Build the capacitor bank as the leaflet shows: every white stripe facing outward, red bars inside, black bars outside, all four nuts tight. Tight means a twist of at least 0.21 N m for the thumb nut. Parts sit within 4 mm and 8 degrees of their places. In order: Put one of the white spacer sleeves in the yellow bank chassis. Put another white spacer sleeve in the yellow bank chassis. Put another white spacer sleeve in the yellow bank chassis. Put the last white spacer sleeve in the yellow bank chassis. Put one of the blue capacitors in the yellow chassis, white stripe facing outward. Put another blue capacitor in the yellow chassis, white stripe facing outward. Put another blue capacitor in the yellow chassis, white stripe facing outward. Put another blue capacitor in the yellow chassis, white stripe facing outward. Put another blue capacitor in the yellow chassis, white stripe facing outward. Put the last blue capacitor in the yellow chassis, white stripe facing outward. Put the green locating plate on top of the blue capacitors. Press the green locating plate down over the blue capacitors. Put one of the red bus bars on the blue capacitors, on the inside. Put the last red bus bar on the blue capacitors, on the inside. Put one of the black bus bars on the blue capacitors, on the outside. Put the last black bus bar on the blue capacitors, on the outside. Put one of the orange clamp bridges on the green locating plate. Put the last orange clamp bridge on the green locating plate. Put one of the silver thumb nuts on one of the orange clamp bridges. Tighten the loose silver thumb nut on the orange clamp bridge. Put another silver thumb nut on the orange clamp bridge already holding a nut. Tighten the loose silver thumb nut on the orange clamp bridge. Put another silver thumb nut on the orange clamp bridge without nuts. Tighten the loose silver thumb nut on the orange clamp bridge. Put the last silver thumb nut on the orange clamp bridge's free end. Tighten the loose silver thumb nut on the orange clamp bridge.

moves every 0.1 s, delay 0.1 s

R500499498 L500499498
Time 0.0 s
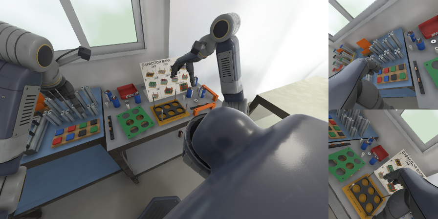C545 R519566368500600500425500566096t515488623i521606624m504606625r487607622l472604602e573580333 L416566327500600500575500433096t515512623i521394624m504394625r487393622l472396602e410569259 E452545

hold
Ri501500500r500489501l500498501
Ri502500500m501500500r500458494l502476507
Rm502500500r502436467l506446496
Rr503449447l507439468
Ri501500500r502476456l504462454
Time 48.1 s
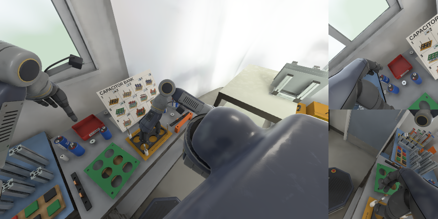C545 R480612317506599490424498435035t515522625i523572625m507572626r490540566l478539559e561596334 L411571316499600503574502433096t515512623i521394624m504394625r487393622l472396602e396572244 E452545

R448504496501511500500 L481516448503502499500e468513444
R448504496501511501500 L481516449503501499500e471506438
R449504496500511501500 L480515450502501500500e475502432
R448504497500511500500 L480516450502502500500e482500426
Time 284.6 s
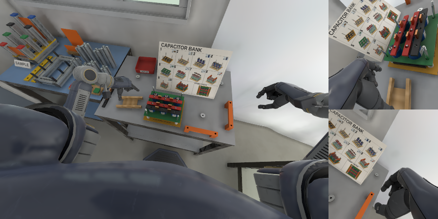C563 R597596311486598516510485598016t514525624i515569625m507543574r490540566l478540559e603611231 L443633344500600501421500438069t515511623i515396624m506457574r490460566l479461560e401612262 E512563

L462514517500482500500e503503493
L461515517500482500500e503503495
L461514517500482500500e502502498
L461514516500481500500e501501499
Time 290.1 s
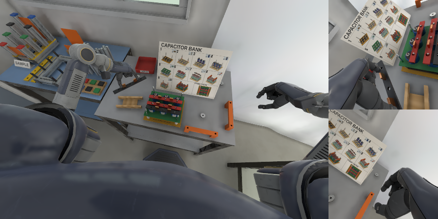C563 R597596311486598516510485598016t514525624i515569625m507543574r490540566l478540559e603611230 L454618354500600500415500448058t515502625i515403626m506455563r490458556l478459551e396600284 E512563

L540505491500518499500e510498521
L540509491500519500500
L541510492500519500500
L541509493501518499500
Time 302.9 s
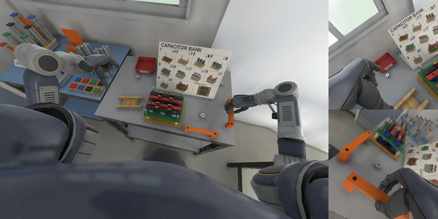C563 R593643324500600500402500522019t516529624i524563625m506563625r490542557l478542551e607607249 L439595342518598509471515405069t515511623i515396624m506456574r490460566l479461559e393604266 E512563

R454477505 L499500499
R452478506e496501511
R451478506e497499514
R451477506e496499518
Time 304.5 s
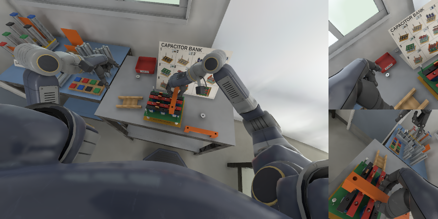C563 R504617334500600499402501521019t516529624i524563625m506563625r490542556l478541551e587599288 L439595342519598509471515405069t515511623i515396624m506456574r490460566l479461559e393604265 E512563

R449500506e469491525
R450500506e468490523
R454501506
R463500504
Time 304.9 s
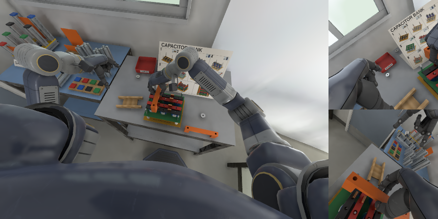C564 R485618336500600499402501521019t516529624i524563625m506563625r490542556l478541551e573594298 L439595342519598509471515405069t515511623i515396624m506456574r490460566l479461559e394604265 E512563

R475499503
R488499502
R497499501
hold
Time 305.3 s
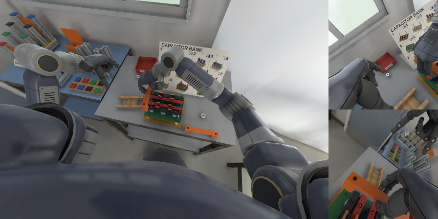C564 R477618337500600499402500521019t516529624i524563625m506563625r490542556l478541551e568593301 L439595342519598509471515405069t515511623i515396624m506456574r490460566l479461559e394604265 E512563

hold
R501499499t501520493i498489496r500501500
hold
hold
hold
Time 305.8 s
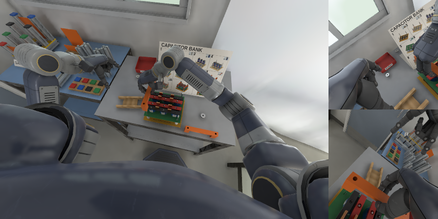C564 R477618338500600499402500521019t515529624i523563625m506563625r490543556l478541551e568593301 L439595342519598509471515405069t515511623i515396624m506456574r490460566l479461559e394604265 E512563

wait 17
R501500499
R501502500501499501500
R501503500501499502500
R501504500500499502500
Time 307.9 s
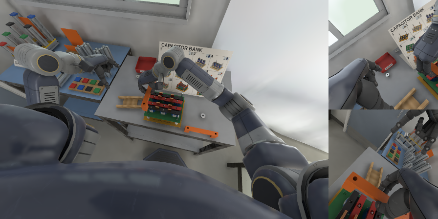C564 R477619338499600500402499520019t515529624i523563625m506563625r490543556l478541551e568594300 L439595342519598509471515405069t515511623i515396624m506456574r490460566l479461559e394604265 E512563

R501505500
R501505500
R500504499
R500504499
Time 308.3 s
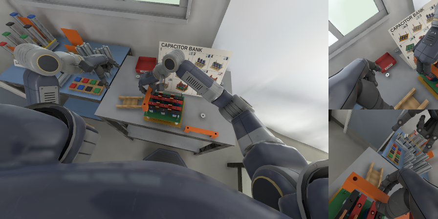C564 R477621339498600500402498519019t515529624i523563625m506563625r490543556l478541551e568595299 L439595342519598509471515405069t515511623i515396624m506456574r490460566l479461559e394604265 E512563

R501504499
R501504499
R501505499
R501505498
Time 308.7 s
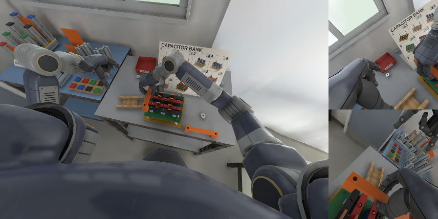C564 R477624339498600500402498519019t515529624i523563625m506563625r490543556l478541551e568596299 L439595342519598509471515405069t515511623i515396624m506456574r490460566l479461559e394604265 E512563

R502504498
R501503499
R501504499
R501504499
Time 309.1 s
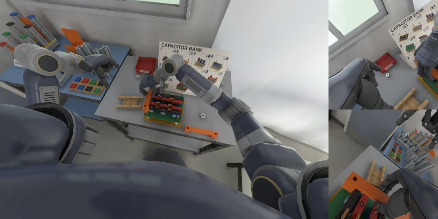C563 R477626339498600500402498519019t515529624i523563625m506563625r490543556l478541551e568597298 L439595342519598509471515405069t515511623i515396624m506456574r490460566l479461559e394604265 E512563

R501505499t501519494
R501505499
R501505499
R501504499
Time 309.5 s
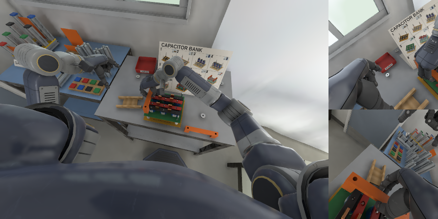C563 R477628339498600500402498519019t515529624i523563625m506563625r490543556l478541551e568599297 L439595342519598509471515405069t515511623i515396624m506456574r490460566l479461559e394604265 E512563

R501504499
R501504499
R501504499
R501504499e502499500
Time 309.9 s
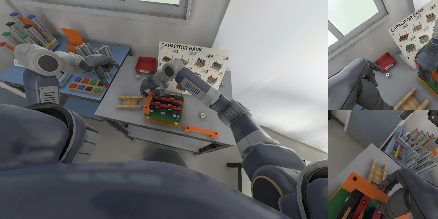C563 R477631339498600500402498519019t515529624i523563625m506563625r490543556l478541551e568600296 L439595342519598509471515405069t515511623i515396624m506456574r490460566l479461559e394604265 E512563

R501505499
R501506499
R500505499
R501504499
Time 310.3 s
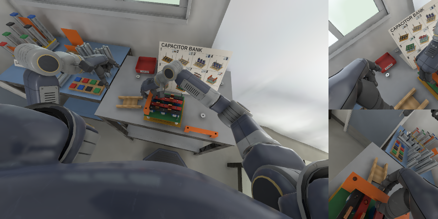C563 R477633339498600500402498519019t515529624i523563625m506563625r490543556l478541551e568600296 L439595342519598509471515405069t515511623i515396624m506456574r490460566l479461559e394604266 E512563

R501504499
R501505499
R501505499
R501507499
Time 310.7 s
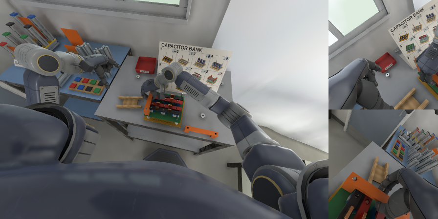C563 R477635339497600500402497519019t515529624i523562625m506562625r490543556l478541551e568601296 L439595342519598510471515405069t515511623i515396624m506456574r490460566l479461559e394604266 E512563

R501510500
R501499500500500500500
Rt502521494i499491498
hold
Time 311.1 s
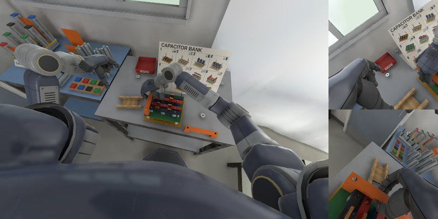C563 R477634339497600500402497519019t515528624i523562625m506562625r490543556l478541551e568601296 L439595342519598510471515405069t515511623i515396624m506456574r490460566l479461559e394604266 E512563

R501500499
hold
hold
hold
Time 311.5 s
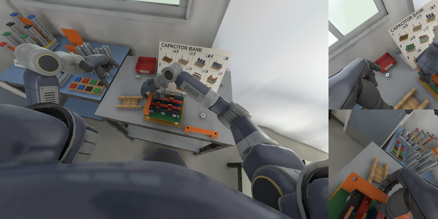C563 R477634339497600500402497519019t515529624i523562625m506562625r490543556l478541551e568601296 L439595342519598510471515405069t515511623i515396624m506456574r490460566l479461559e394604266 E512563

R501500499500500499500
R501499499
R501498499
R501497497
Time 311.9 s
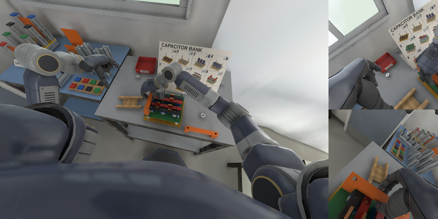C563 R477634339498600500402498519019t515529624i523562626m506562625r490543556l478541551e568601296 L439595342519598509471515405069t515511623i515396624m506456574r490460566l479461559e394604265 E512563

R501498497
R501501497
R500503498
R500504498
